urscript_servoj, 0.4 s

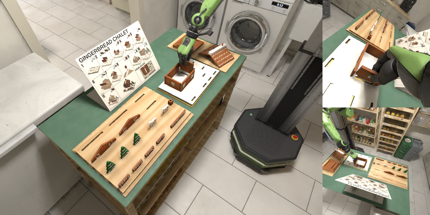R joints -57 110 73 15 114, 449 -583 107, -6 2 -100, 100 -7 -6, 3, tips 15 35 125, 23 52 125, 7 55 125, -10 44 56. Torso joints 778. Base. Camera 1231 -123 836, -48 -40 -78, -63 78 -1
servoj([-0.9947, 1.9119, 1.2772, 0.2634, 1.9841])
rq_move(246)
set_thumb([0.015, 0.035, 0.125])
set_index([0.023, 0.052, 0.125])
set_middle([0.007, 0.055, 0.125])
set_ring([-0.010, 0.044, 0.056])
set_torso([0.778])
set_base([0.000, 0.000, 0.0000])

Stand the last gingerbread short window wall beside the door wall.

servoj([-0.9920, 1.9098, 1.2759, 0.2657, 1.9820])
rq_move(255)
set_thumb([0.017, 0.045, 0.122])
set_index([0.022, 0.045, 0.123])
set_middle([0.006, 0.051, 0.124])
set_torso([0.768])
set_base([0.000, 0.000, 0.0001])
